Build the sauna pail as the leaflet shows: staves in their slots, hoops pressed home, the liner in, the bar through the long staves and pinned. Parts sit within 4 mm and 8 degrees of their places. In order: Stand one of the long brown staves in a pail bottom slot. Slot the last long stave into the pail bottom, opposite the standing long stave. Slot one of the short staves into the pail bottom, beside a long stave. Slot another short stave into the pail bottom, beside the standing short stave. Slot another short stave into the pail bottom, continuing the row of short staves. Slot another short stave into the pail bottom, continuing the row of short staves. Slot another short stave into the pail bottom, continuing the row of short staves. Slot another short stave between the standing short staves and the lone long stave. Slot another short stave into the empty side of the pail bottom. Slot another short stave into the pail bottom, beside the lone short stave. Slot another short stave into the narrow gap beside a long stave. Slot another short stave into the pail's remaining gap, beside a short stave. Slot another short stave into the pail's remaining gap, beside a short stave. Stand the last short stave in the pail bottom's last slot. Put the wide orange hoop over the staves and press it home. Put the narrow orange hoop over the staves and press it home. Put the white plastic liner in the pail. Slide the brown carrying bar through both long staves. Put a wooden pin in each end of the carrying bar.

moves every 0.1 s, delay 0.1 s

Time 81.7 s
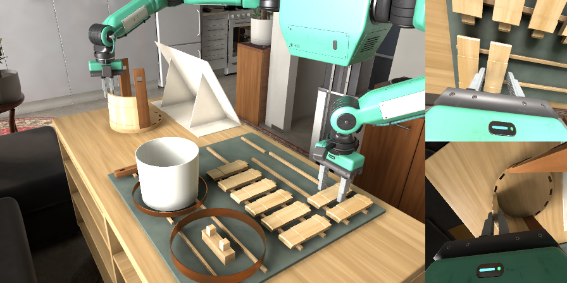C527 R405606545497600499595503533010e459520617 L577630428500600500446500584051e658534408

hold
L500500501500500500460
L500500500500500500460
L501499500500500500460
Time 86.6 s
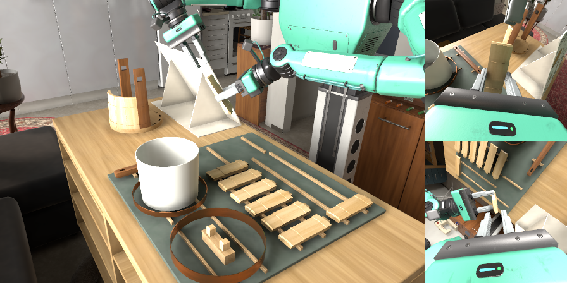C527 R494563494550585484419552527024e457520595 L505585488420554526531499595041e617548412

hold
hold
hold
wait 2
R504504499
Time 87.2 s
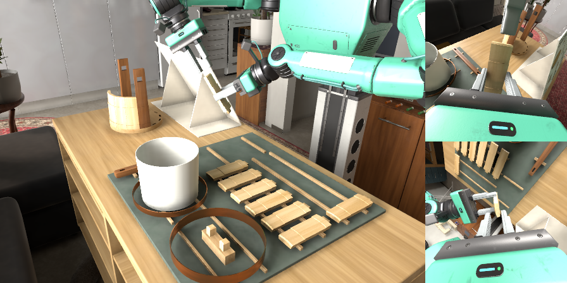C527 R495566494550585484419553527024e457521595 L504584490419553527531500595041e616549412

R507509498
R509512496
R508513496
R507511497
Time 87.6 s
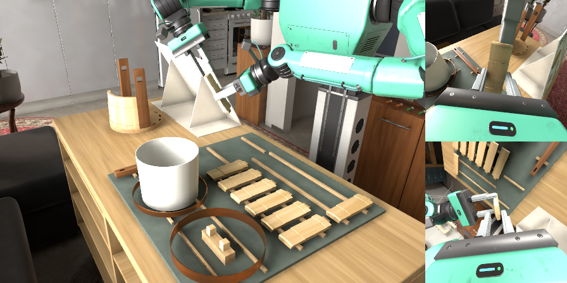C527 R497570492550585484419553527024e457522594 L504584490419553527531500595041e616549412

R506508497499500500500
R504504499
hold
hold
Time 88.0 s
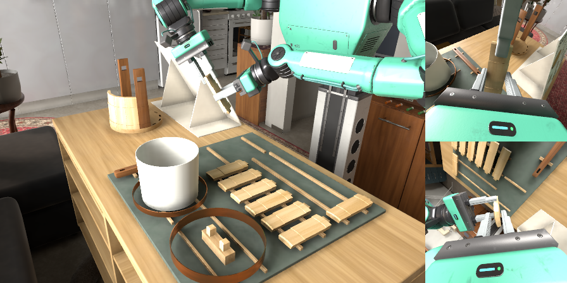C527 R499574491550585484419553526024e458524592 L504584490419553527531500595041e616549412

R501499500500500500476
hold
R501499500
hold
